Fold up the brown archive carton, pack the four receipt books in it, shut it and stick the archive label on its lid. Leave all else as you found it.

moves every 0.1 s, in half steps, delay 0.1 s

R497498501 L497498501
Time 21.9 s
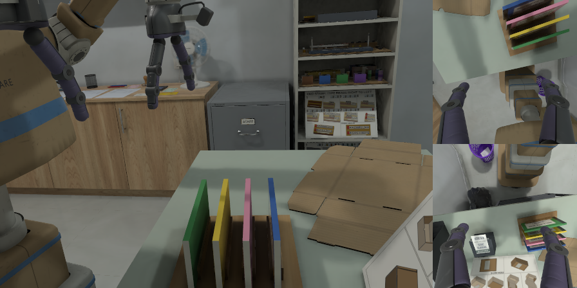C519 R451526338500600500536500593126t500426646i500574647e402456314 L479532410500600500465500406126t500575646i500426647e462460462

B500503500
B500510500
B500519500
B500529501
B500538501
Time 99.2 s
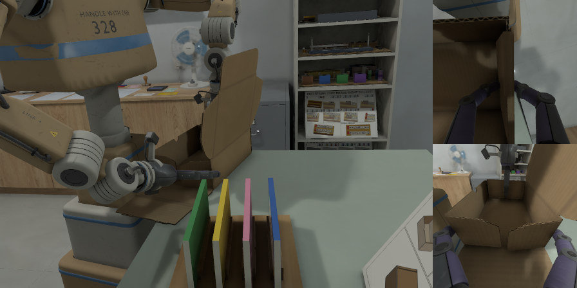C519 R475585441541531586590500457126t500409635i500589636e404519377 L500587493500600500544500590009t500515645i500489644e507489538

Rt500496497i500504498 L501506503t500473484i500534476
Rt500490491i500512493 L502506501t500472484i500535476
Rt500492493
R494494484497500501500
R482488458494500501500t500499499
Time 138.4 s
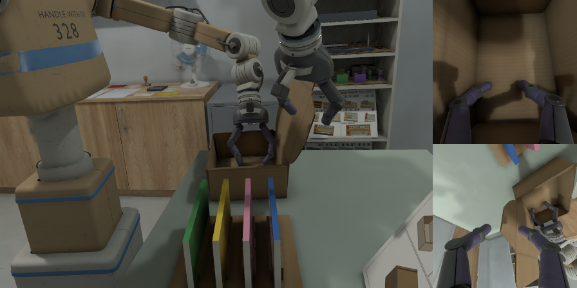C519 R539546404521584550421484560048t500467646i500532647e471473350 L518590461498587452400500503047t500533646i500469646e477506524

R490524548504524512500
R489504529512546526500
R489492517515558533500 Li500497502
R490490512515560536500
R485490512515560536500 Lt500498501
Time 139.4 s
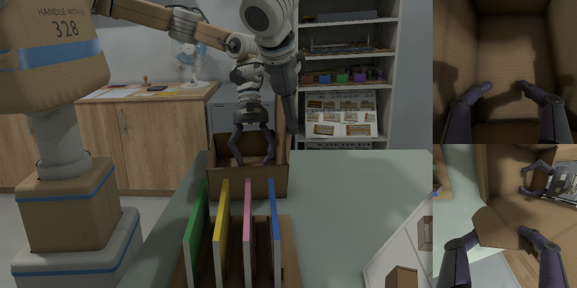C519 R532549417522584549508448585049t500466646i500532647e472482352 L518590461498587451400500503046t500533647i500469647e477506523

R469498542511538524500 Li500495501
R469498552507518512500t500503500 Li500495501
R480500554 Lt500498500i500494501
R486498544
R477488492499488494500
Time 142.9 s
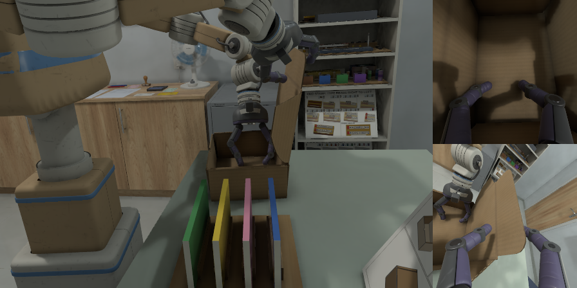C519 R538529430545550574580441491048t500468646i500532647e465495342 L518590461499587451400500503047t500532646i500469647e477506524

R485508493468464449500
R485508493468466449500
R483506494468466449500
R480504494469464447500 Li500487502
R481502497468464449500
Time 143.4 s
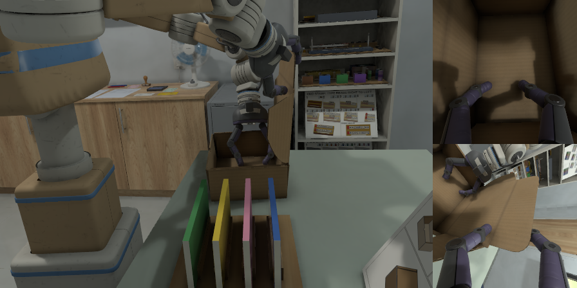C519 R534531428545550574543415532048t500468646i500533647e463493338 L518590461499587451400500503047t500532646i500469646e477506524

R479504499468464449500i500499500
R478512498468466449500 Lt500500501
R475524498470466450500i500498500
R474538500474472459500t500498500
R476552501481480471500i500495500e493514496 Li500487501
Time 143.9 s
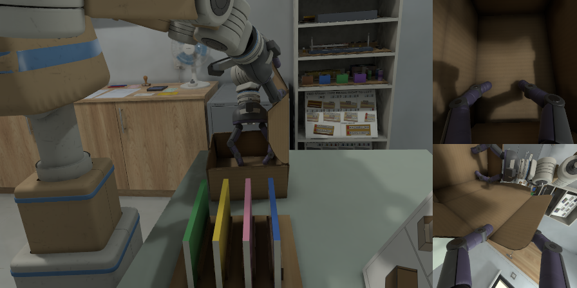C519 R529534427545549574490420559048t500472646i500536647e460492334 L517590461499587451400500503047t500532646i500468647e477506524

R485562502493494493500t500494501
R490556501502506508500t500498500i500494499
R488516490506510516500t500512497i500478496 Lt500501501
R481470474508512517500t500527491i500457488
R471452446509514520500t500534485i500442476 Lt500502501i500490502
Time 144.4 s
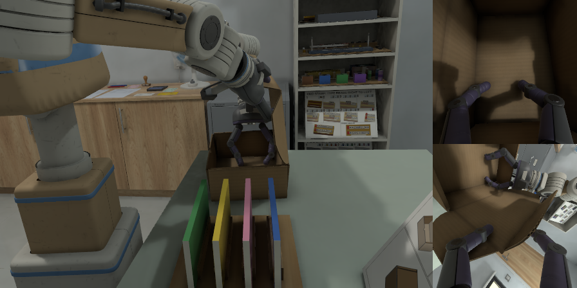C519 R525541426545549574489421560047t500476644i500539646e458495333 L517590461498587451400500504049t500532646i500466646e477506523

R461460428510512521500t500521490i500459482
R470476443508508514500t500513496i500479492
Rt500478509i500520510 Li500490502
Rt500473509i500526509
Lt500502501i500491502
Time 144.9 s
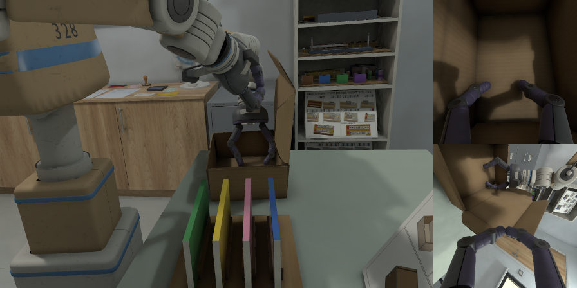C519 R519534415545550574502417555009t500486643i500512643e449491323 L518590461498587452400500504049t500532646i500467647e477506524

hold
hold
hold
hold
R483518496498516529500 L488478504503514492500
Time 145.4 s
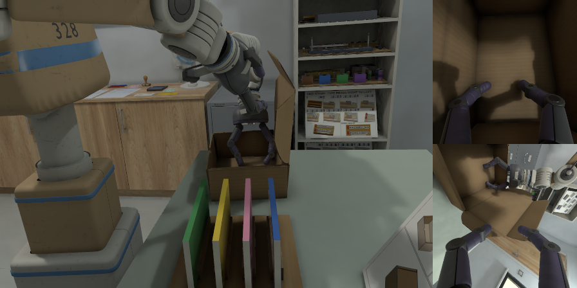C519 R519534415545550574502417555047t500468646i500531647e449491323 L518590461499587451400500503049t500533646i500467647e477506524

R468540491495532561500 L480438509502530485500i500491502
R459548490493538574500e533474523 L483400523497546475500i500499500
R458548492492538576500 L485392542494558468500t500499499i500507498
R458550492492540576500 L485398561492564464500i500508498
R463552498493540574500 L487414572490566463500
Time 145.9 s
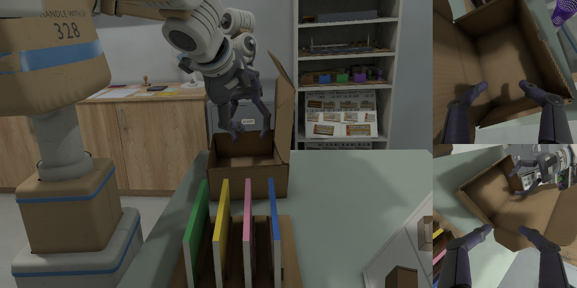C519 R511546412530573561558435550048t500468646i500532647e454487327 L515572467499587451409520537053t500533646i500463647e478498537

R478554524496548569500 L494426588489566462500i500503500e477446585
R496552554498558558500 L502440598490566463500i500502500
R507552575501566550500 L510448592495566459500
R510552585501568543500 L519454574501566453500
R512558589501558536500 L528460553504566448500
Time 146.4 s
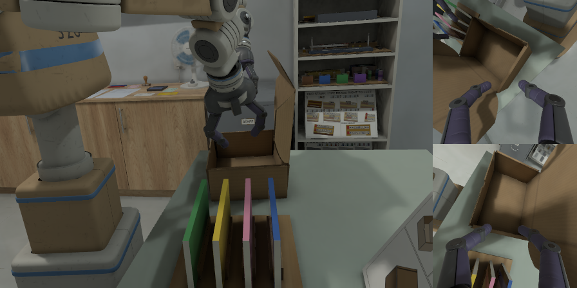C519 R508561422513585551598480509048t500468646i500532647e466491341 L516556489500584446456548576048t500533646i500468647e472485557

R515564588500546526500e535536601 L533464538508566446500
R515568581498534518500 L536466533512564444500
R516568572498524511500 L536466533512564444500
R509566556498514506500 L536464533512564441500
R507560538 L535462527510564443500
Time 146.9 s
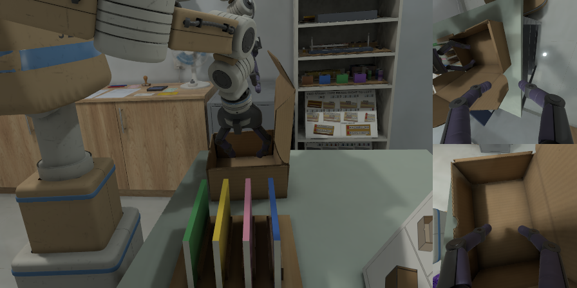C519 R512579443510588546597501476048t500468646i500532647e474501366 L526547500512585449530546584048t500533646i500468647e470475561

R502554520 L534456498512564448500
R498546511 L534460465512560458500
R498538503 L534500446512548470500
R498530499 L529544443508534479500
R498522496 L516564434505518489500
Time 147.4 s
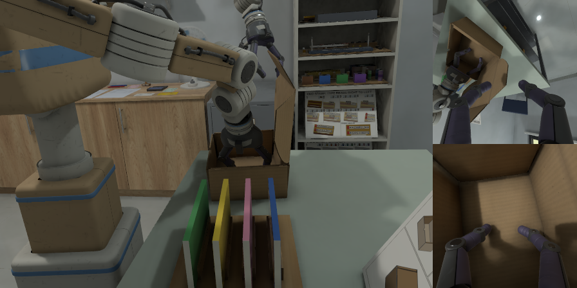C519 R513590448511588546597501475047t500467646i500531646e473508376 L536542495518584449580518558048t500533646i500468647e472470556

L504556431499502497500
Rt500501500i500502501 L499532445494476513500e515524462
L499506471490452527500
Ri500503502 L499490487487440535500
L496490491486438536500
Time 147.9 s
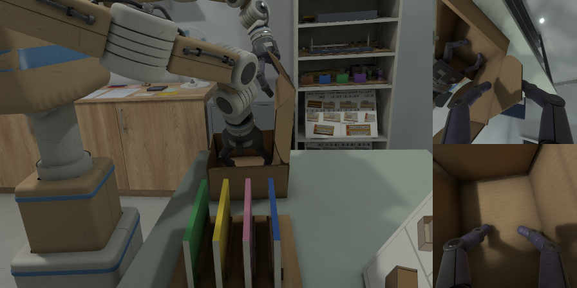C519 R513590448511588547597501476048t500466645i500530645e473508377 L537551482518584449567527569048t500533646i500468647e477476546

Rt500502501i500504503 L495490492486440536500
L492490490487442535500
L486490489487442535500
Rt500503501i500505503 L481492488486442536500
Ri500506503 L476494482486440536500t500499500
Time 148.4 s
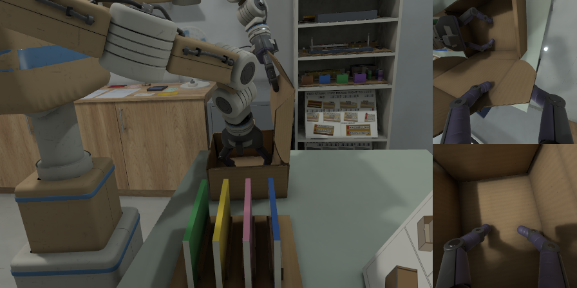C519 R513590448512588547597500475047t500466646i500530646e473508377 L535549480518584449511549586049t500534646i500468647e478480546

L472496473487444535500
L467496462491462525500t500498500i500499500
Rt500503500i500507502 L466496452494480513500t500497500e506504490
L473498445
L481496452500502500500
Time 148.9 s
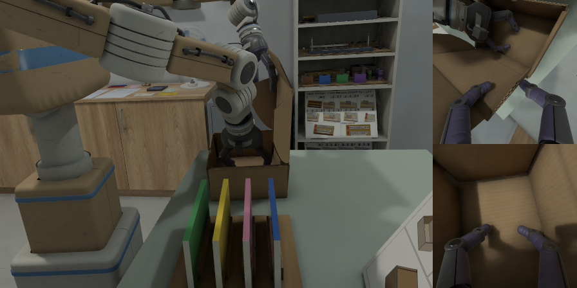C519 R513590448512588547597500475047t500467646i500530646e473508376 L529549473519584449471554579049t500534646i500469647e477483546

Ri500508503 L477486502502512494500t500497500i500499500
Rt500503500 L468474558504524486500t500496500
Rt500504500 L460456588507536478500
Ri500509503 L461446584508542477500
R495522497 L473462554508530484500t500501500
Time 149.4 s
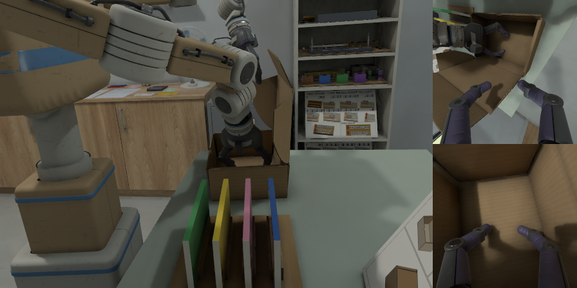C519 R513590448512588547597500475047t500467646i500531646e473509376 L521542481519584449492553584046t500531646i500468647e474480555

Ri500509503 L488486519
hold
Ri500509503 L499498497500502500500t500501500
hold
hold
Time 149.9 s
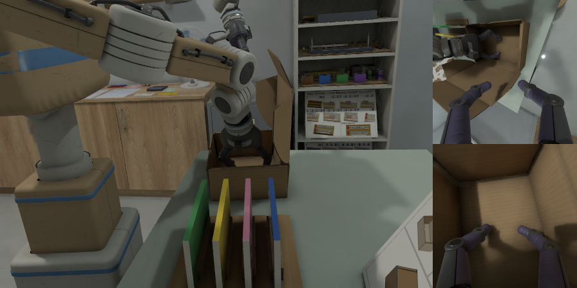C519 R513590448512588547597500475047t500467646i500531646e473509376 L519539486519584450503551586048t500532646i500468647e470477561

R495522497506500499500i500510502 L496498510484482511500
R496522495512498496500 L494496517465464521500
R495522497517498496500 L490496522456456524500
R495522497517500496500i500510502e486522477 L489496521457456523500
R496522495515500495500i500510503 L490496520458454525500
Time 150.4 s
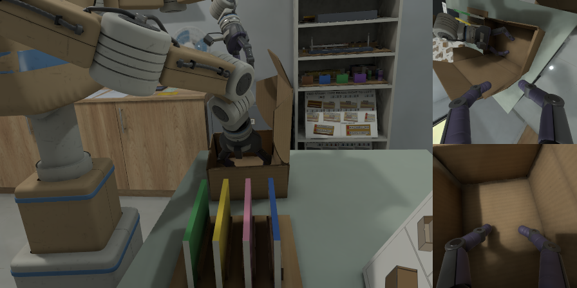C519 R513590448514582555597500476047t500468646i500532646e471512371 L518539489522574436476567570048t500532646i500468647e464484569

R497520493512500496500 L493496519456454524500
Rt500501501 L493496519456456524500e442530543
Rt500500501i500508502 L495496516460458522500
L514486500469468516500
L540474483480480509500
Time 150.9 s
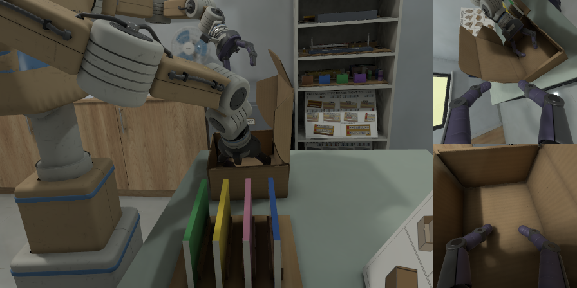C519 R513590448516577562597499475047t500469646i500533647e469514366 L517537493536554424440576526048t500532646i500468647e450492581

L559462467491492504500
R498520496499500502500t500499500 L566458456
L548470440504504493500
Rt500499500 L526486426509508487500
Ri500509502 L510494417510510480500
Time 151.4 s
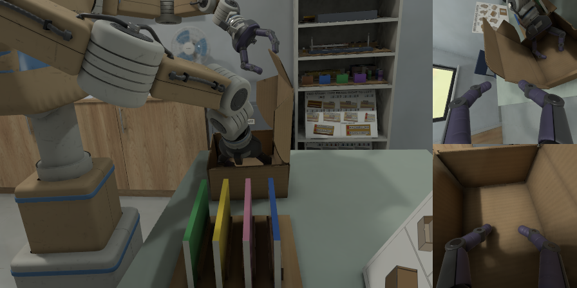C519 R513590448516577562597500476047t500468646i500532647e469514366 L531530482539550423439577520048t500532646i500468647e459493573

L504498422511514476500e538498455
Rt500499501 L502502452518522464500
L502506482524530451500
L501510498528536444500
L498510499528536444500
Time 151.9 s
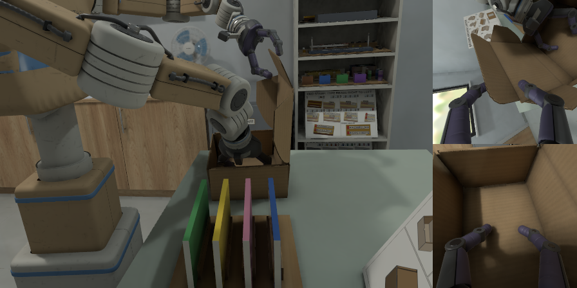C519 R513590448516576562597500476047t500468646i500532647e469514366 L532531469539550423471586541048t500532646i500468647e467492564

L489516498529536443500
Rt500498501 L478526500526534448500
L477538502519524462500i500501500
L481550504511514479500
Ri500509501 L488552504
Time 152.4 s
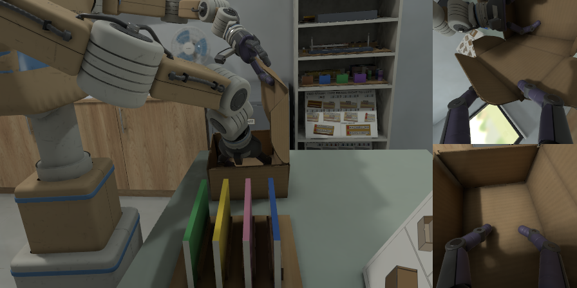C519 R513590448516576562597500476047t500468646i500532647e469514366 L529537469540550423521577561050t500531646i500465647e466493565

L491550504501500503500t500502500i500506500
L494536501i500510500
Rt500497501 L498520499501498506500i500514499
Li500516499
Li500517499
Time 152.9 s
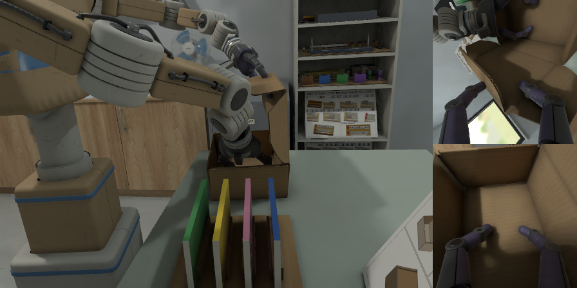C519 R513590448515576563597500476048t500468646i500532646e469514366 L528544470539549422522577560057t500533646i500459647e465497565

Li500518498
Rt500496501 L497506501i500519498
Ri500508502 Li500519497
Li500519497
Li500519496
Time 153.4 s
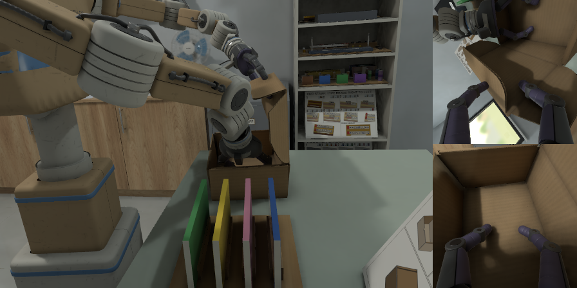C519 R513590448515576563597500476048t500468646i500532646e469514366 L528544469539549422522577560053t500533646i500463647e465497565

Rt500496501 Lt500499499i500520496
Li500520496
Li500520496
Rt500496501 Li500520496
Li500520496
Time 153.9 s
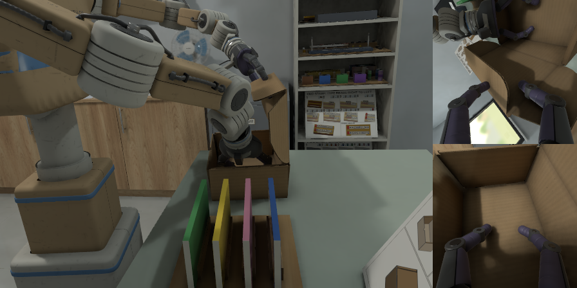C519 R513590448516576563597500476048t500468646i500532646e469514366 L528544469539550422522577560050t500532645i500466647e465497565

Lt500500501i500520496
hold
Li500520495
L498508506502498501500
Rt500495501
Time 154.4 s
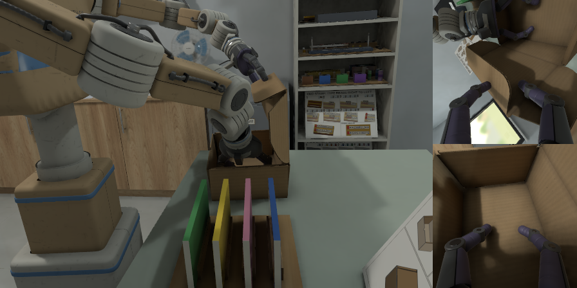C519 R513590448516576563597500476048t500468646i500532646e469514366 L528544469539550422522577560047t500532646i500468647e465497565

hold
Ri500509503 L500506504
L499498516499496509500t500501500
L497484534493488519500i500517496e490480520
Ri500510502 L493474552487482527500e475478536
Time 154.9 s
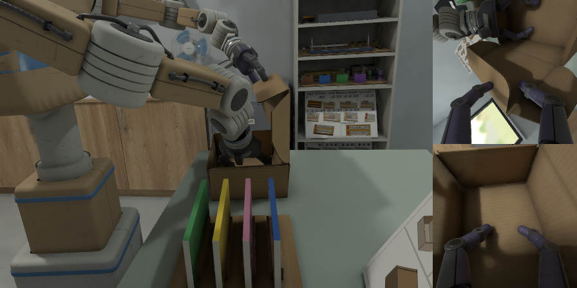C519 R513590448516576563597500476048t500467646i500531647e469514366 L528543471539550423518578560041t500532646i500474645e464497566

Ri500511502 L484474566484478533500i500508498
L473484573484480533500i500504499
L461494577487482527500i500501500
R492510497t500496501 L453502581493488519500i500495501
R494496498i500512502 L447510583496496510500i500488503
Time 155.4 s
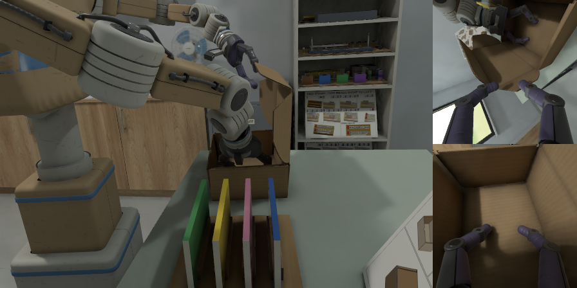C519 R513590448516577562597500475048t500467646i500531647e469514366 L522539488540550424489586550035t500533646i500481644e454493577

R495490497 L456512565i500488502
R499490497t500501500i500509501 L474506533
Rt500503499i500496499
Rt500504499i500492498 Li500498500
R497496498i500491498
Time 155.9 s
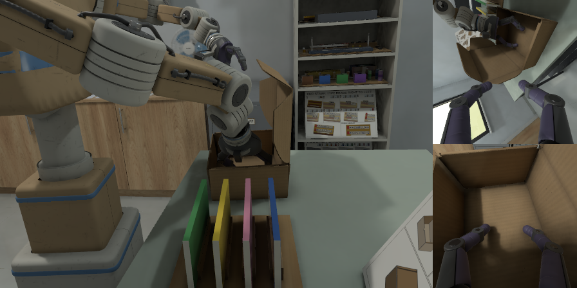C519 R513589448515577561597500475057t500466646i500539648e469513365 L515541499539550423486586549047t500533646i500469646e443492585

hold
hold
L498498496
hold
hold
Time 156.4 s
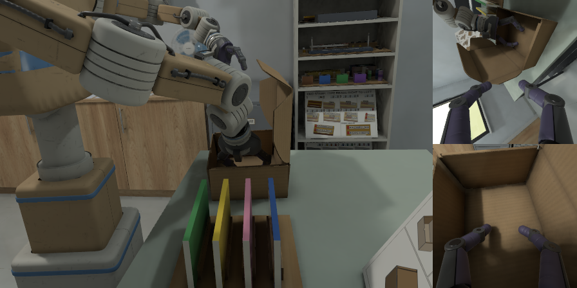C519 R513589448515577561597500475049t500467646i500532646e469513365 L515541499539551423486586549048t500533646i500468646e443492585

L497496498
hold
R497494493498496499500t500506500i500494500
R496470473490482496500t500503500i500495500
R492442452482464491500t500514496i500479494
R490424441479448482500t500505500i500495500
R488416438480438475500t500503501i500497501 L497498498
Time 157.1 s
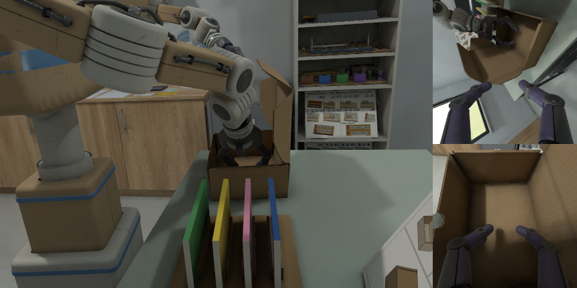C519 R512584443511581558599496487035t500473645i500525646e471507363 L515541499539551423486586549048t500533646i500468646e443492585

R487416439479432473500t500498502i500502502e514410478
R487416442481428471500t500514496i500479493e511406483
R486442458484424473500t500501500i500499500
R488468471486418477500t500511497i500486496
R491484480488418481500t500494502i500511503
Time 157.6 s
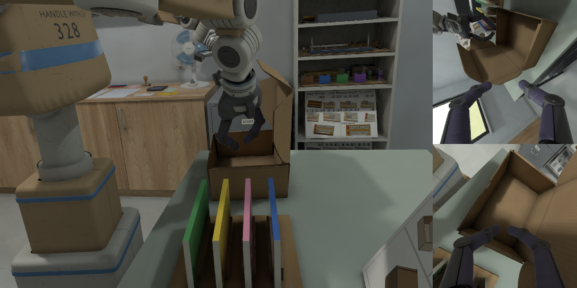C519 R510565429501588547585475547010t500484644i500510643e474486356 L515541499539551423486586549048t500533646i500468646e442492585

R492484483488418481500i500508503
R491484485490420479500
R489484484490418479500
R490486482490418479500i500502500e506454546
R490486482490420479500
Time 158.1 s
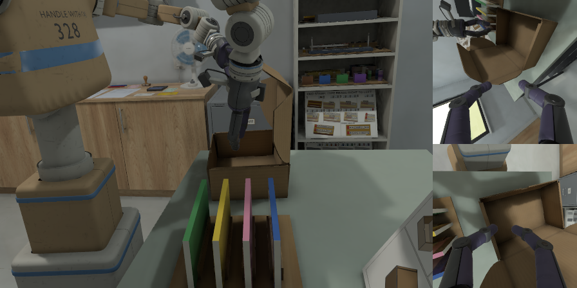C519 R508561424488594533526471592025t500479646i500520647e477476366 L515541499539551423486586549048t500533646i500468646e442492585

R490486479490420479500
R488488478488420478500
R490488479488420478500
R488488481490420479500
R488488481490422479500
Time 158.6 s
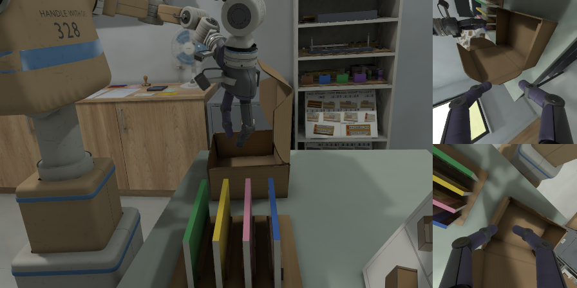C519 R506559419489598515453482587026t500479646i500521647e476465373 L515541499539551423486586549048t500533646i500468646e443492585

R488488481490420479500
R488488481490418479500
R490488479490422479500
R488490474488426481500e493484488
R485492467491434485500e494494472
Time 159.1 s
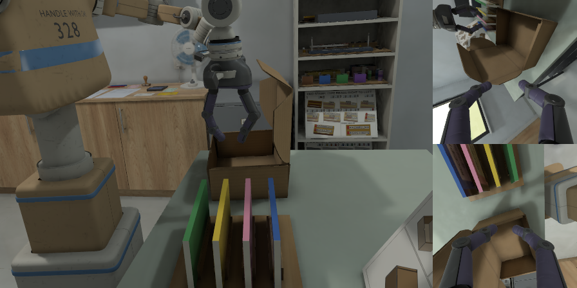C519 R504556414502600502406501535026t500479646i500521647e474456375 L515541499539550423486586549048t500533646i500468646e443492585

R478500448495460492500
R471506427499488502500
R466510416500502507500e487516423
R465508414500504507500e482520420
R468510413500506507500e478526419
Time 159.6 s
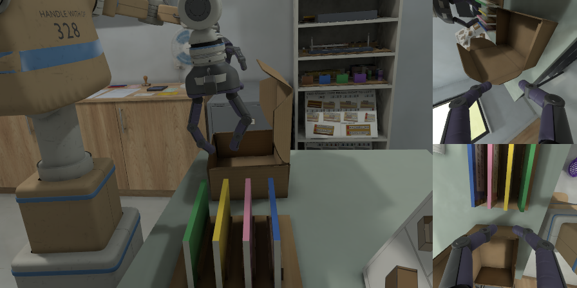C519 R498557400507600500400507505026t500479646i500521647e471455361 L515541499539551423486586549048t500533646i500468646e443492585

R468512413500506507500e473528423
R466512412500506507500e467530422
R468512416500504507500e466532431
R479508444e477522457
R491502477e492510486
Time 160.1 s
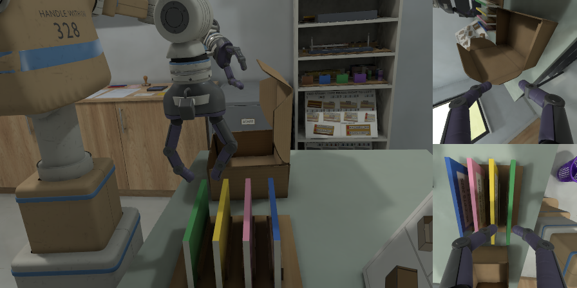C519 R490560378501600500400501510026t500479646i500521647e462462339 L515541499539551423486586549048t500533646i500468646e442492585

hold
hold
hold
hold
R495520497t500503500i500495499
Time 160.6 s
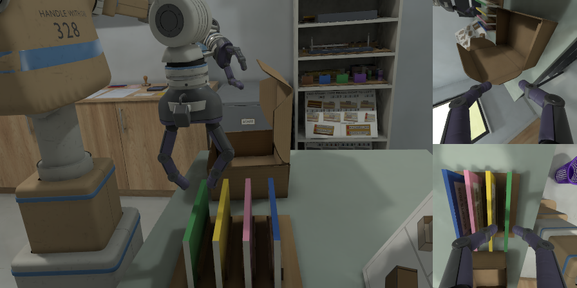C519 R489561375500600500401500510026t500479646i500521647e461464337 L515541499539551423486586549048t500533646i500468646e443492585

R495540497t500512496i500482493
R495546497t500505499i500492498
R498538499t500513495i500481492
R496534500t500494503i500509504
R494534498i500514507e506538502
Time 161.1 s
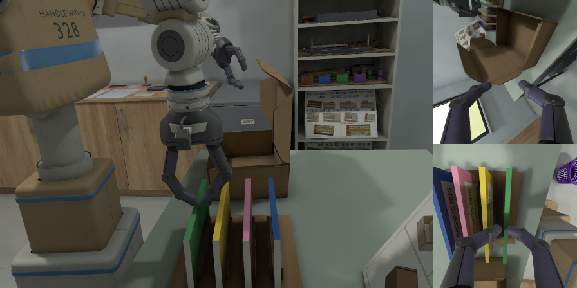C519 R489569375500600500401500510002t500487643i500506641e463469338 L515541499539551423486586550048t500533646i500468646e443492585

R495530497t500491503i500522510e504534498
R498526496i500527514
Rt500499500i500533516
Rt500501500i500536517
Rt500505500i500524516
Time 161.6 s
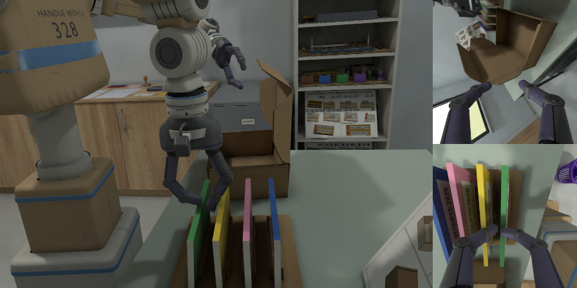C519 R489571375501600500401501510005t500480646i500501635e463472337 L515541499539550423486586549048t500533646i500468646e443492585

Rt500505500i500516513
Rt500506500i500513511
Rt500505500i500513511
Rt500501500
Rt500500499
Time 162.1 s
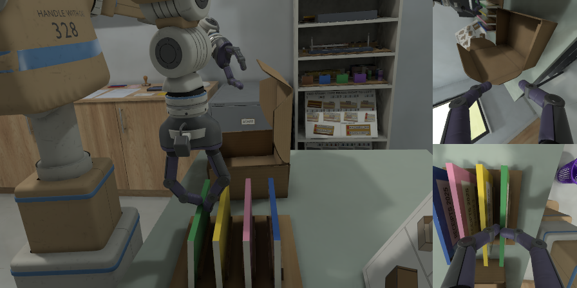C519 R488571375500600500400500510000t500484647i500499635e463472337 L515541499539550423486586549048t500533646i500468646e443492585

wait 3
R498504496t500509497i500510509
R498482496t500521490i500495502
R499444497t500531482i500479490
R499408502t500529482i500471480
R502396520i500470479
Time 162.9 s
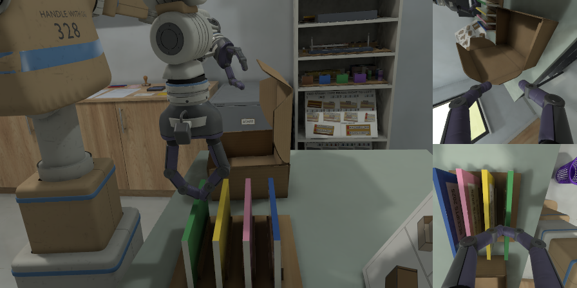C519 R489564374500600500401500510000t500492643i500502640e461469336 L515541498539551423486586550048t500533646i500468646e443492585

R506410542499500497500t500499503i500508507
R518446580499498494500i500507507
R527478614498496492500t500501502i500506506e553478595
R529494630498496489500t500505500i500500503e557488615
R526496630499498487500i500497501e547494613
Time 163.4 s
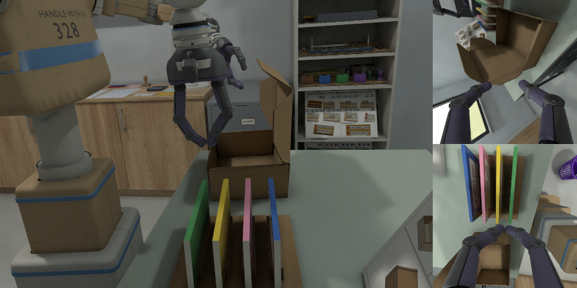C519 R494549393505600499400505508000t500492646i500508646e466458347 L515541499539551423486586550048t500533646i500468646e443492585

R523496631501498487500t500513494i500482491e537500616
R523498628501496487500t500525484i500465476
R522500625501496487500t500531478i500458466
R524502627501496487500t500532477i500456463
R527504621501496487500
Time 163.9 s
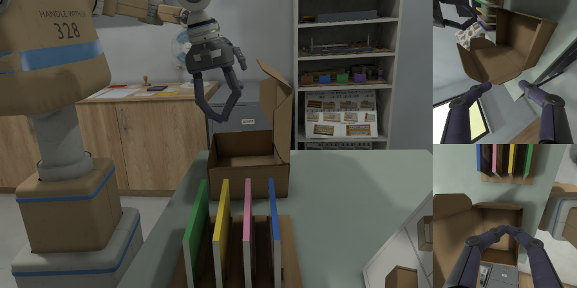C519 R501549427516599499401516506000t500496645i500506646e475458378 L515541499539551423486586549048t500533646i500468646e443492585

R531510615501496484500
R540530582500498474500
R546550546499498464500
R549566517500500460500
R548576502501500458500e505578522
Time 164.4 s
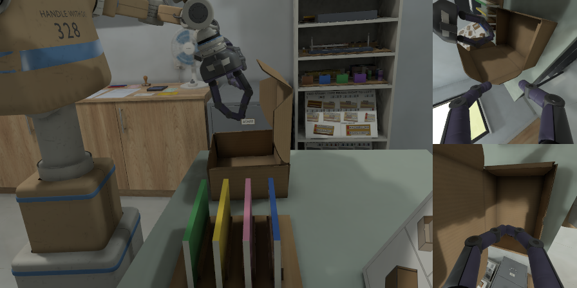C519 R511557450535594498406535503000t500497645i500506646e473465404 L515541499539551423486586549048t500533646i500468646e443492585

R541576495501500465500e508594505 Le504502498
R532572494500500474500e504592500
R521558492500500481500e499578497
R512542493499500487500e498556496
R504520490e499532494
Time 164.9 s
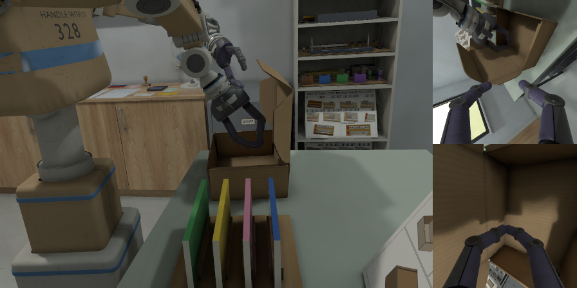C519 R521574451555583498417556503000t500497645i500506646e474486407 L515541499539551423486586549048t500533646i500468646e443492585

R500508493
hold
hold
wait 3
R496496495
hold
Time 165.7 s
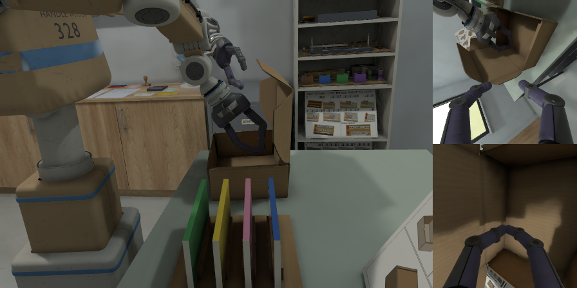C519 R521577450557582497418557503000t500497645i500506646e473490406 L515541499539551423486586549048t500533646i500468646e443492585

hold
hold
R472466492502500520500t500527481i500460468
R447436483501500539500t500511492i500478486
R440424460503500547500t500491500i500503498e518430450
R440434438502500549500t500484501i500514500e513420439 Le504500498
